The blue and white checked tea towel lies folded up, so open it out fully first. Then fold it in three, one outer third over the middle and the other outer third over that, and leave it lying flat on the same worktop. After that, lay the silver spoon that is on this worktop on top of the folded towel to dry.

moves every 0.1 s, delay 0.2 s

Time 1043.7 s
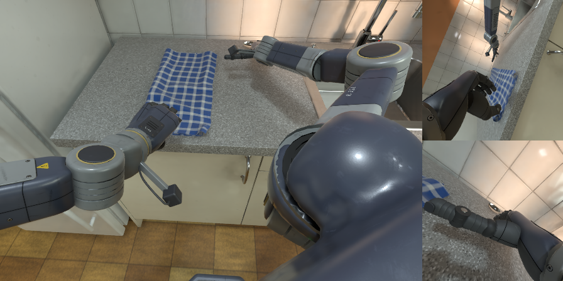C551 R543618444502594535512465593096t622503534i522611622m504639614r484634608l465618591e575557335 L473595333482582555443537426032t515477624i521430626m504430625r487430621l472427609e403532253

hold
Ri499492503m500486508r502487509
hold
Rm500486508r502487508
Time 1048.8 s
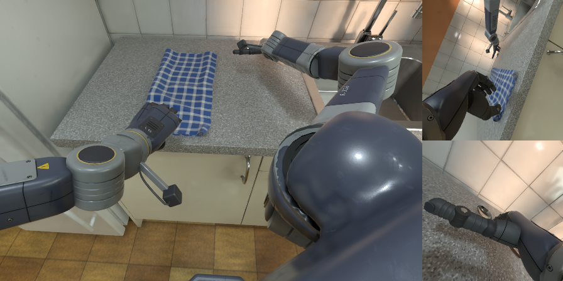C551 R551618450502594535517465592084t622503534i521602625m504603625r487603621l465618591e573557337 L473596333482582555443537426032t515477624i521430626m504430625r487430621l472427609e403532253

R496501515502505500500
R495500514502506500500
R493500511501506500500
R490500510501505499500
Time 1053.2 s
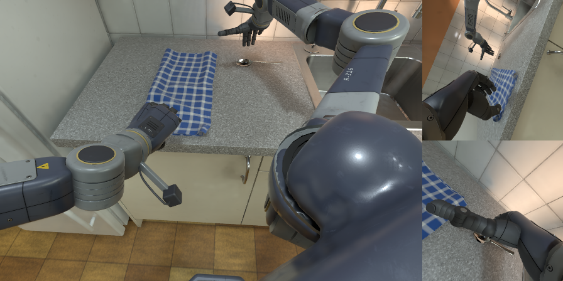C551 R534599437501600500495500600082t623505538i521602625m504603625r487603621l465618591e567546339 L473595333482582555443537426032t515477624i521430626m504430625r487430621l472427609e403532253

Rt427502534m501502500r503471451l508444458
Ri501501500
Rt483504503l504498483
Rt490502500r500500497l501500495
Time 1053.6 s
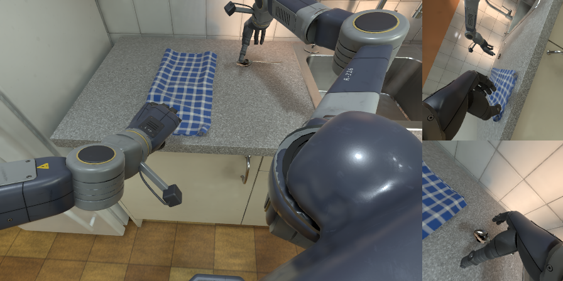C551 R534599437501600500495500600096t538483620i523605624m506606625r489541577l475540579e567546339 L473595333482582555443537426032t515477624i521430626m504430625r487430621l472427609e403532253

R500500500t493509501i500488501m500491500l501501497
R500501502500499500500t495513501m500488500l500501497
R499502502t498515501i500488500m500488500
R499503502t499510501i500489500m500488500
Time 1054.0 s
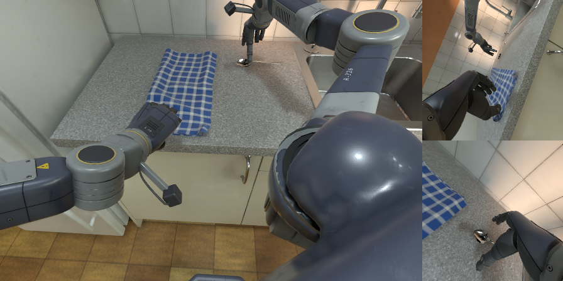C551 R534599437501600500495500600096t519487623i524606624m506606625r490540567l479538562e567546339 L473595333482582555443537426032t515477624i521430626m504430625r487430621l472427609e403532253

R500503503501499500500i500487500m500488500
R500503503i500487500m500488500
R500502503500499500500t500501498i500488500m500488500
R499503503t500508499i500488500m500488500
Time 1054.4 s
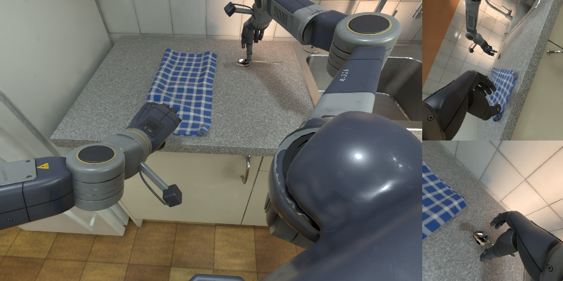C551 R534601439500600500494500600067t515504627i524586625m506588625r490540566l478539560e566548340 L473595333482582555443537426032t515477624i521430626m504430625r487430621l472427609e403532253

R499503503500499500500t500510500i500488500m500488500
R500503502t500511500i500495500m500490500
R500503502t500511500i500496500m500495500
R499504503501499500500t500511500i500498500m500497500
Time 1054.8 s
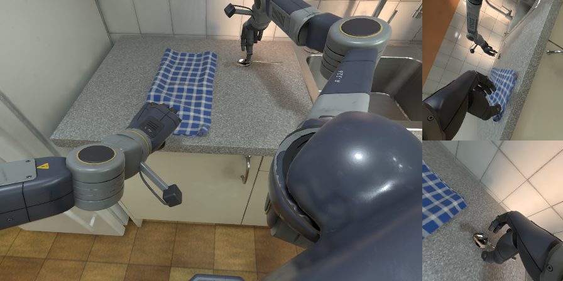C551 R534602441500600500493500600050t515508624i524573625m506575625r490540566l478539560e564550342 L473595333482582555443537426032t515477624i521430626m504430625r487430621l472427609e403532253

R499504503t500511500
R500504503500499500500t501507499i499495499m500495499r500500499
R500504503t500503500i500499500m500499500r500500499
R500504502t500506498i500497499m500497499
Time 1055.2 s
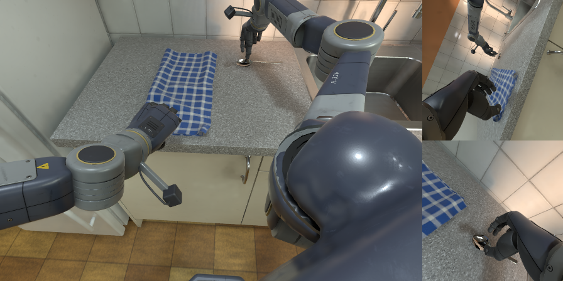C551 R534604443500600500492500600029t515523625i524567625m506567625r490540566l478539560e562551342 L473595333482582555443537426032t515477624i521430626m504430625r487430621l472427609e403532253

R499504502500499500500t500501500i500502500m500502500r500500501
R500504501
R500504500
R500504499
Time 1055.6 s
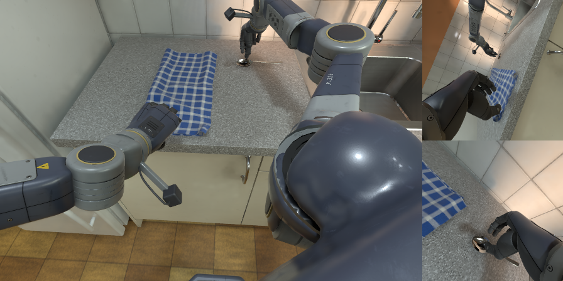C551 R534605444500600500491500600021t515528624i524564625m506564625r490540566l478539559e560553344 L473595333482582555443537426032t515477624i521430626m504430625r487430621l472427609e403532253

R499504499
R500505499
R500504499
hold
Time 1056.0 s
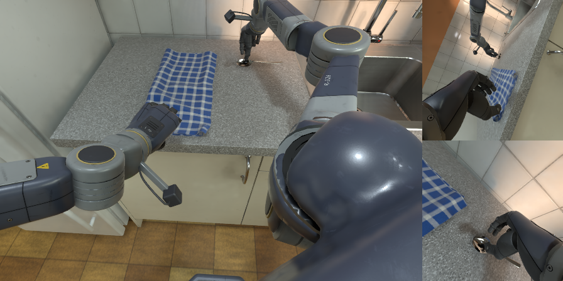C551 R534607445500600500490500599024t515527624i523566625m506566625r490540567l478539559e559554344 L473595333482582555443537426032t515477624i521430626m504430625r487430621l472427609e403532253

hold
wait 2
R500504499
R500509498
R500511498e500502500
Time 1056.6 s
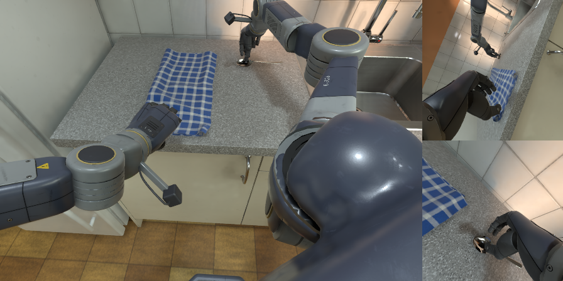C551 R534609445500600500490500599024t515527624i523566625m506566625r490540567l478539559e559555344 L473595333482582555443537426032t515477624i521430626m504430625r487430621l472427609e403532253

R500510499
R499505499
R500502498
hold
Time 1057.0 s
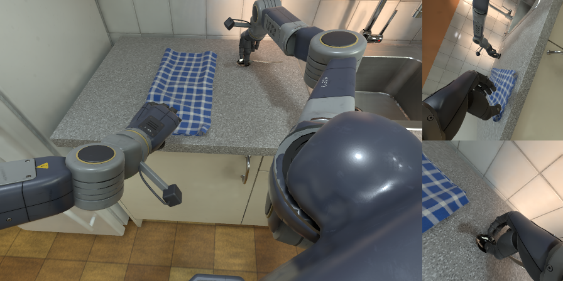C551 R534612445500600500490500599024t515527624i523566625m506566625r490540567l478539559e559556344 L473595333482582555443537426032t515477624i521430626m504430625r487430621l472427609e403532253

hold
Rt500503500i500498500m500497500
Rt500504500i500497500m500496500
Rt500504500
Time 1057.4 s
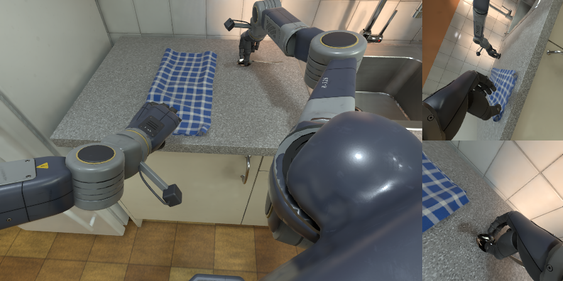C551 R534613445500600500490500599024t515527624i523566625m506566625r490540567l478539559e559556344 L473595333482582555443537426032t515477624i521430626m504430625r487430621l472427609e403532253

Rt500504500i500497500m500496500
Rt500504500i500497500m500496500
Rt500504500i500497500m500496500
Rt500504500i500497500m500496500
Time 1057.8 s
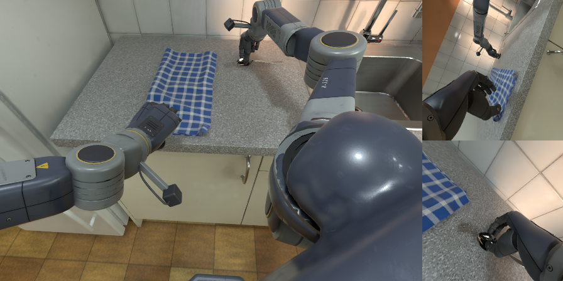C551 R534613445500600500490500599015t515531624i523562625m506561625r490540567l478539559e559556344 L473595333482582555443537426032t515477624i521430626m504430625r487430621l472427609e403532253

Rt500505500i500496500m501500500
Rt500505500m500501500
Rt500506500i501500500
Rt500507499i500501500
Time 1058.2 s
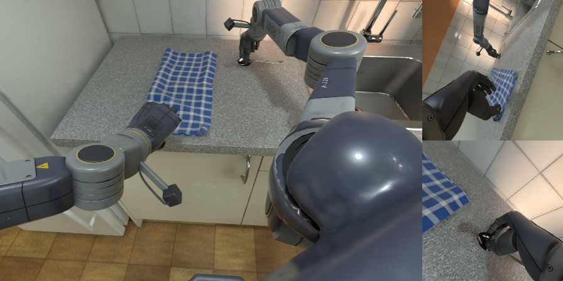C551 R534612445500600500490500599010t515534625i523559625m506559625r490540567l478539559e559556344 L473595333482582555443537426032t515477624i521430626m504430625r487430621l472427609e403532253

Rt500508499
Rt500506498i499497499m500498499r500500499
Rt501511496i499494498m500495498r500500497l501500498
Rt502516493i499491497m500492496
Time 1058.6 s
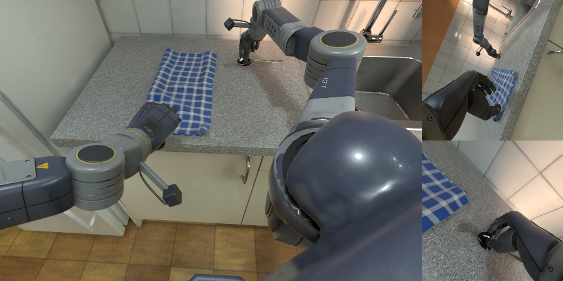C551 R534612445500600500490500599008t515538625i524561626m506561626r490540567l478539559e559556344 L473595333482582555443537426032t515477624i521430626m504430625r487430621l472427609e403532253

Rt502517493i499491497m500492496r500500497l501500497
Rm500493497r500500497
Rr500500497l501500497
Rt502510496r500500497
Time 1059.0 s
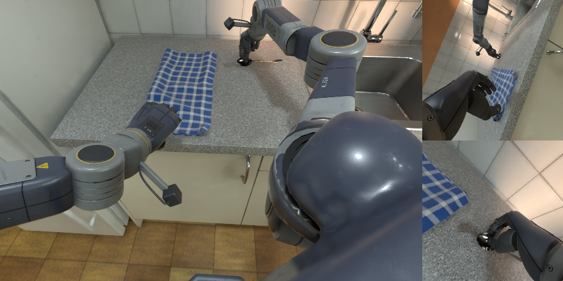C551 R534612445500600500490500600000t515544622i524558625m507558624r490540563l479539557e559556345 L473595333482582555443537426032t515477624i521430626m504430625r487430621l472427609e403532253

Rm499493497r500500497l500500498
Rl500500498
R500504499r500501497l500500498
hold
hold
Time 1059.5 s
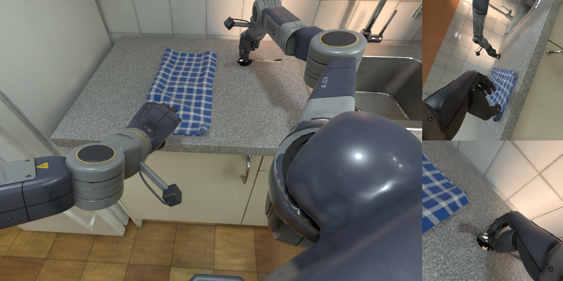C551 R534612445500600500490500599000t515545622i524558625m506558624r490540559l479539553e559556344 L473595333482582555443537426032t515477624i521430626m504430625r487430621l472427609e403532253

Rr499501499l500501499
hold
hold
Rr500501499l500501499
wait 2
R499498498
R498491496
R497483494
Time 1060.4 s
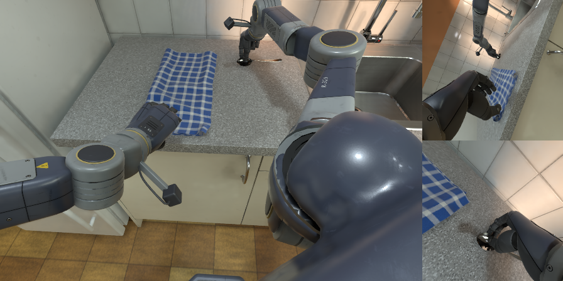C551 R534612445500600500490500599000t515545622i524558625m506558624r490542556l478541551e559556345 L473595333482582555443537426032t515477624i521430626m504430625r487430621l472427609e403532253

R497476493
R497475492
R496477493
R497486495
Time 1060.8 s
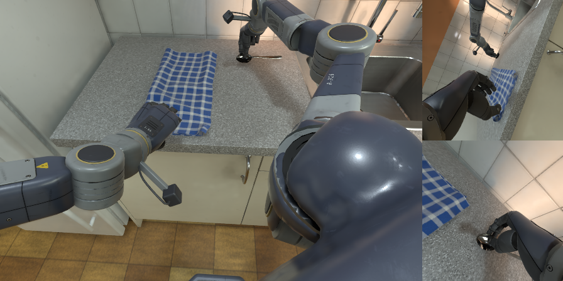C551 R532605443500600500490500600000t515545622i524557624m506557624r490542556l478541551e561552343 L473595333482582555443537426032t515477624i521430626m504430625r487430621l472427609e403531253

hold
hold
hold
R489498491500494500500e504495497
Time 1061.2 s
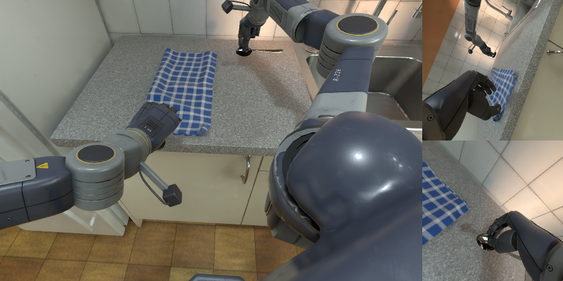C551 R531599442500600500490500599000t515545622i524557624m506557624r490542556l478541551e562549342 L473595333482582555443537426032t515477624i521430626m504430625r487430621l472427609e403531253

R476497482500487500500e508495496
R470496478501484499500e509496495
R467496476501483499500e508497495
R467496476500482500500e506498496
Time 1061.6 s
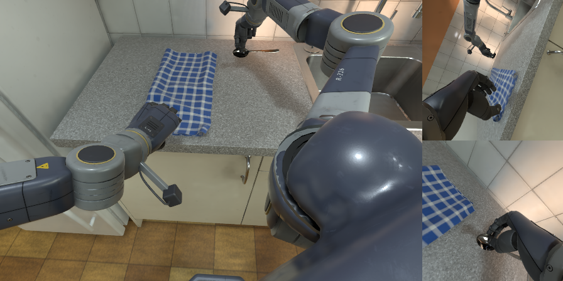C551 R526599438500600500481500598000t515545622i524557624m506557624r490542556l478541551e564548341 L473595333482582555443537426032t515477624i521430626m504430625r487430621l472427609e403532253

R467496476500482500500
R467496476500482500500
R466497476500482500500
R467498476500482500500e497503502
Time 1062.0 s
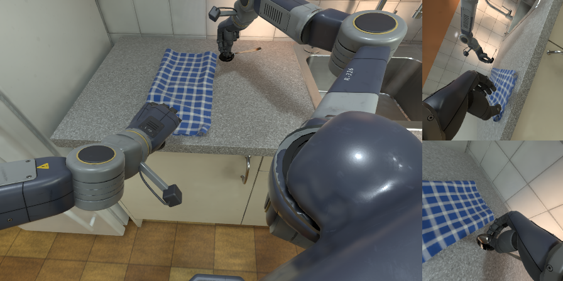C551 R512597428501600501455500590000t515545622i524557624m506557624r490542556l478541551e567547339 L473596333482582555443537426032t515477624i521430626m504430625r487430621l472427609e403532253

R468500476500482500500e495501503
R469502477500482500500
R469503478500482500500
R468504478500482500500
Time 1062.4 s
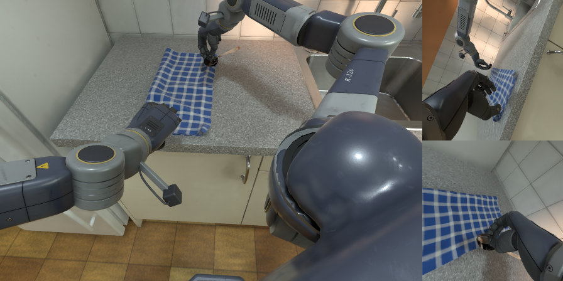C551 R497596418501600502433500574000t515545622i524557624m506557624r490542556l478541551e566548340 L473595333482582555443537426032t515477624i521430626m504430625r487430621l472427609e403531253

R469505478500483499500
R469505478500483499500e487504506
R470505478500483500500
R474510481501485500500
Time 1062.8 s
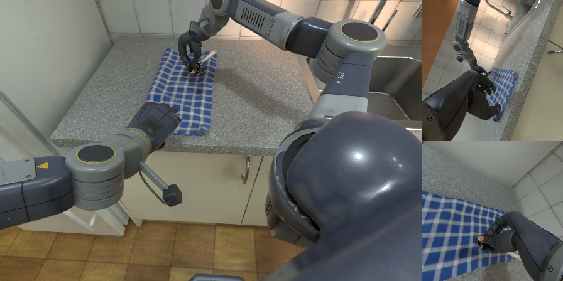C551 R485597410501600502417500556000t515545622i524557624m506557624r490542556l478541551e562552343 L473595333482582555443537426032t515477624i521430626m504430625r487430621l472427609e403531253

R480516485500487500500
R488518491500493500500
R495518495500498500500
R499515497t501509496r500501499l500501500
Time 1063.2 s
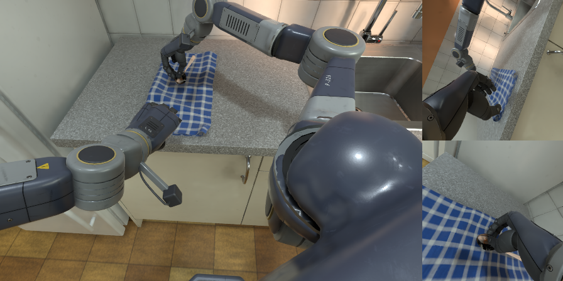C551 R472602401502600503405501532000t515545622i524557624m506557624r490542556l478541551e557556345 L473596333482582555443537426032t515477624i521430626m504430625r487430621l472427609e403532253

R500511498e501504500
R500509499e500502500
R500509499500499500500e501503499
hold
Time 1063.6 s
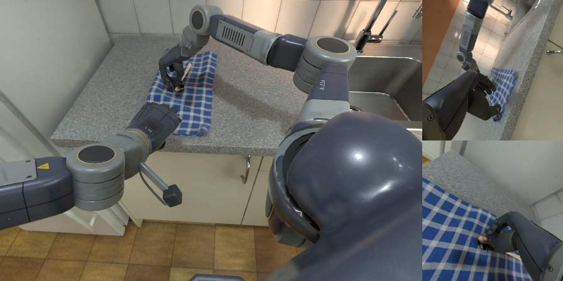C551 R471609400502600503405501530000t515545622i524557624m506557624r490542556l478542551e556559345 L473595333482582555443537426032t515477624i521430626m504430625r487430621l472427609e403532253

hold
R500501499
hold
Rt501507498i499496499m500495498
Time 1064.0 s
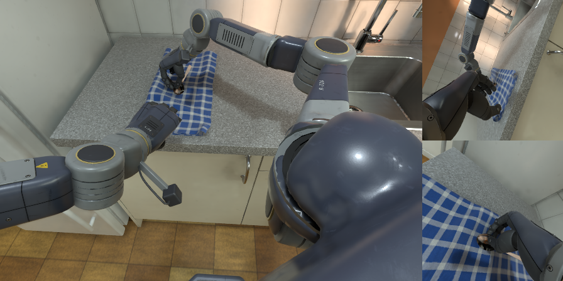C551 R471611400502600503404501529000t515545622i524557624m506557624r490543556l478542551e556560345 L473595333482582555443537426032t515477624i521430626m504430625r487430621l472427609e403531253

Rt500502499i500499499m500498499
Rt500499500i500501500m500501500
Rt500498500i500502500m500502500
Rt500497500i500503500m500503500
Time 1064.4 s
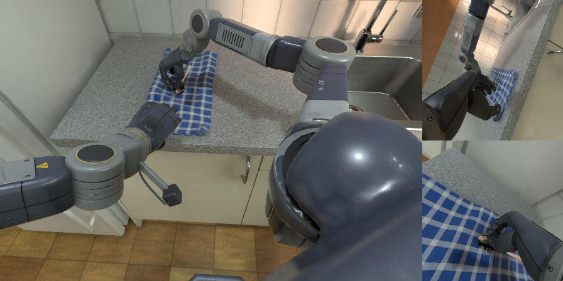C551 R471611400502600503404501529000t515545622i524557625m506557624r490543556l478542551e556560346 L473595333482582555443537426032t515477624i521430626m504430625r487430621l472427609e403531253

Rt500496500i500504500m500504500
Rt500482501i500513500m500512500r500498504l501498503
Rt500474502i500520501m500520501r500499503l500499503
Rt500469502i500526501m500522501r500498507l501498505
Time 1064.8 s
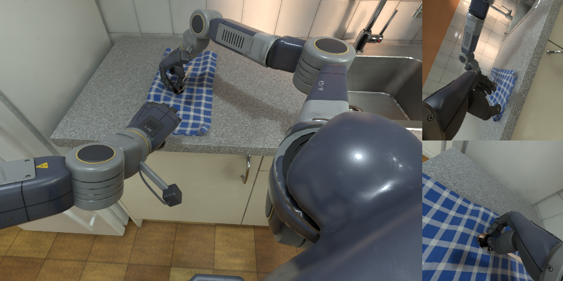C551 R471611400502600503404501529004t515542622i524560624m506561625r490543556l478542551e556560345 L473595333482582555443537426032t515477624i521430626m504430625r487430621l472427609e403531253

Rt500474501i500521500m500521500r500499504l500499503
Rt500482500l500500502
Ri500505500r500500502l501499503
Rt501497500r500500502
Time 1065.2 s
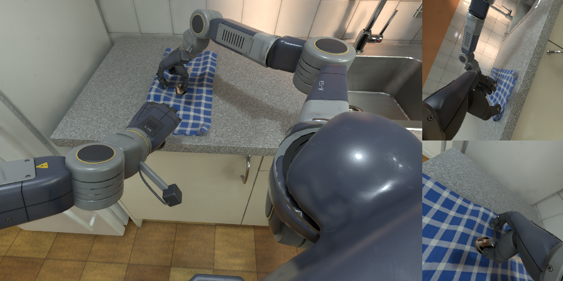C551 R471611400502600503404501529060t514511625i524587626m506585626r490540562l478540556e556560345 L473595333482582555443537426032t515477624i521430626m504430625r487430621l472427609e403531253

Rr500500502l501499503
Rr500500502
R500499499r500500502
hold
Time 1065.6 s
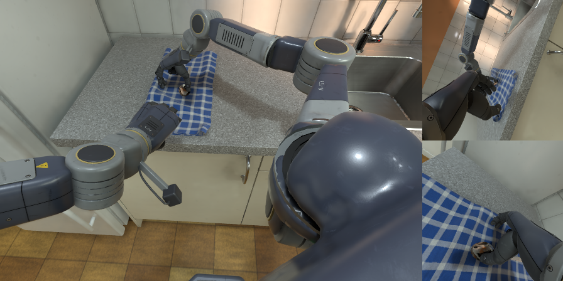C551 R471611400502600503404501529075t515502624i524592626m506591625r490540564l479539558e556560345 L473595333482582555443537426032t515477624i521430626m504430625r487430621l472427609e403531253

hold
R500498498
R500490498
R501479499
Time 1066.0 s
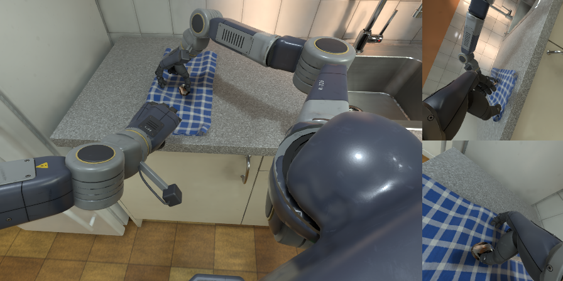C551 R471611400502600503404501529075t515502624i524592626m506591625r490540566l479539559e556560346 L473595333482582555443537426032t515477624i521430626m504430625r487430621l472427609e403531253

R505467499501501500500
R512460498501503501500e509478496
R527467496501509502500e526479488
R541477495501516502500e539483480
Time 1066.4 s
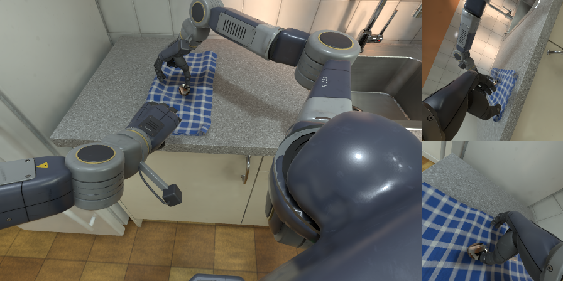C551 R471602400501600503405500530075t515502625i524592626m506591625r490540566l479539559e557556345 L473595333482582555443537426032t515477624i521430626m504430625r487430621l472427609e403531253

R549484494501518503500e544487474
R551487494501518503500e542487470
R552487494501519502500
R552488494501519502500
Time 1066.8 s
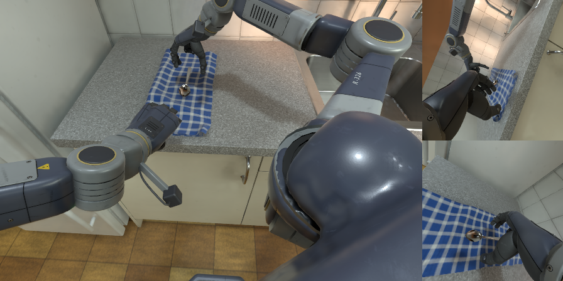C551 R484592399500600505411497545075t515502625i524592626m506592625r490540566l479539559e572549337 L473596333482582555443537426032t515477624i521430626m504430625r487430621l472427609e403532253

R551490495502518503500
R551493496502518503500e527490465
R550494496501518502500e524497467
R548495495501517502500e521508471
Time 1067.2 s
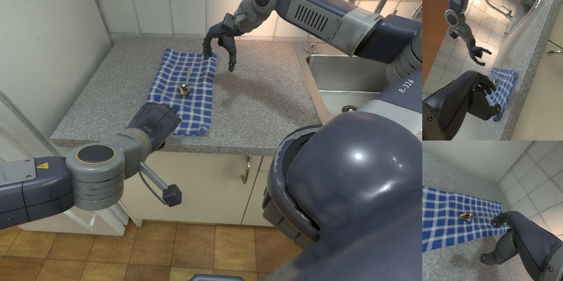C551 R510585397496600508430492571075t515502625i524592626m506592625r490540566l479539559e587544322 L473595333482582555443537426032t515477624i521430626m504430625r487430621l472427609e403532253

R541496496501515502500
R535497497501513502500
R530497497501511501500
R525497497501509501500
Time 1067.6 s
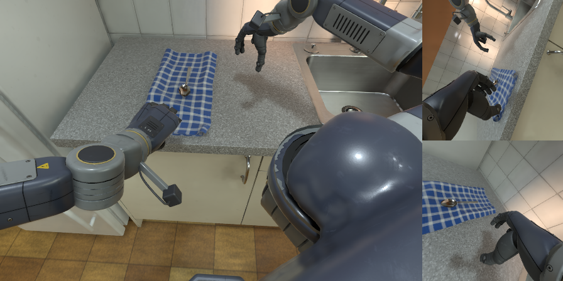C551 R528583396495599511449488585075t515502625i524592626m506592625r490540566l479539559e597545309 L473596333482582555443537426032t515477624i521430626m504430625r487430621l472427609e403532253

R515498497500505500500
R505500498500502500500
hold
hold
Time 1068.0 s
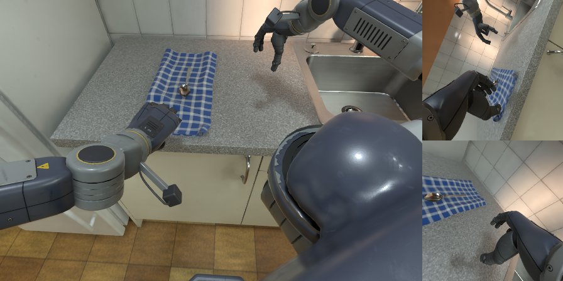C551 R541582395495599513463486592075t515502625i524592626m506592625r490540566l479539559e600544302 L473595333482582555443537426032t515477624i521430626m504430625r487430621l472427609e403532253

L488495496500497501500t500504500i500496500m500495500r500495500l500496500e490504492
L475489493500494501500t500513500i500487500m500487500r500487500l500487500e480509483
L465486491500492500500t500513500i500487500m500487500r500487500l501490500e477508476
L463485490500491499500m500491500e478508474
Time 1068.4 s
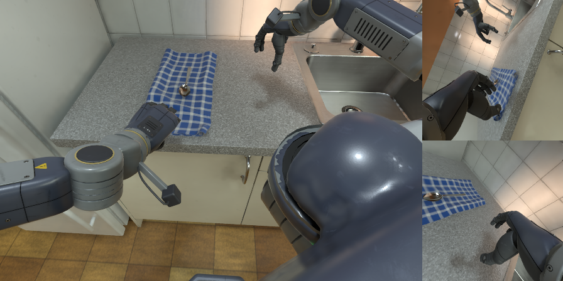C551 R541582395495599513463486592075t515502625i524592626m506592625r490540566l479539559e600544302 L471594333481582554444537425034t515478624i521429626m504429625r487429621l472426609e401533252

L468486491500492500500r500496500l500497500e484503477
L474488492500494500500l500497500
L477490494500494500500e491499483
L480492494500495500500e492506487
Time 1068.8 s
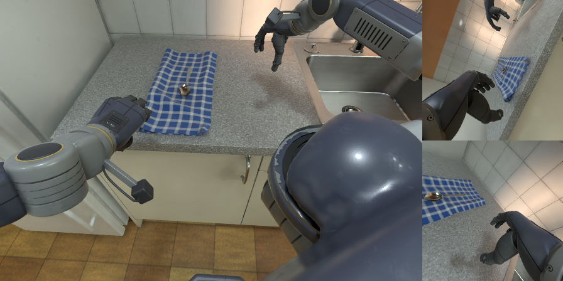C551 R541582395495599513463486592075t515502625i524592626m506592625r490540566l479539559e600544302 L458589330475582552453537420058t515490624i521417626m504416625r487416621l473416609e392535241

R500500499 L488495496500497501500e493506492
Le498502498
hold
hold
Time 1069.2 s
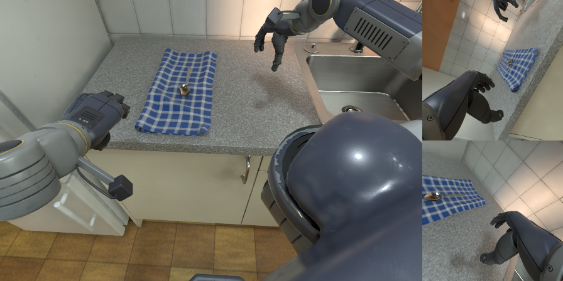C551 R541582395495599513463486592075t515502625i524592626m506592625r490540566l479539559e600544302 L448584327471582550460537416060t515491624i521416626m504416625r487415622l473413609e388536235

hold
hold
hold
L500501499
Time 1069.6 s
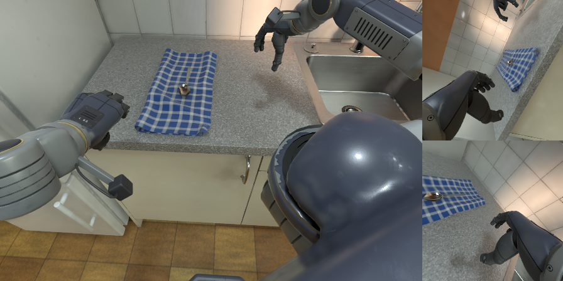C551 R541582395495599513463486592075t515502625i524592626m506592625r490540566l479539559e600544302 L448584327470582550460536416060t515491624i521416626m504416625r487415621l473413609e388536235

hold
hold
hold
hold
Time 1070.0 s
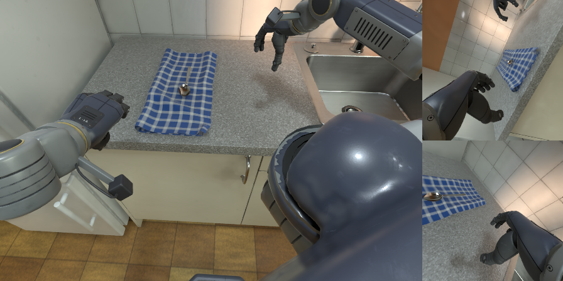C551 R541582395495599513463486592075t515502625i524592626m506592625r490540566l479539559e600544302 L448584327470582550460536416060t515491624i521416626m504416625r487415622l473413609e388536235

hold
hold
hold
hold
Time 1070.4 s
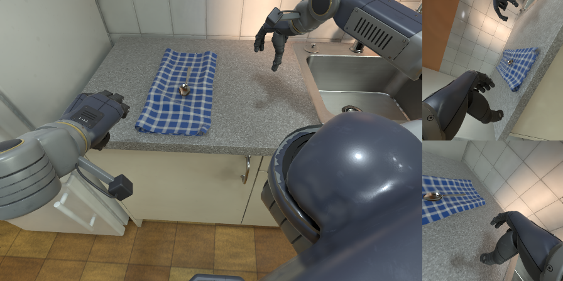C551 R541582395495599513463486592075t515502625i524592626m506592625r490540566l479539559e600544302 L448584327470582550460536416060t515491624i521416626m504416625r487415621l473413609e388536235

done
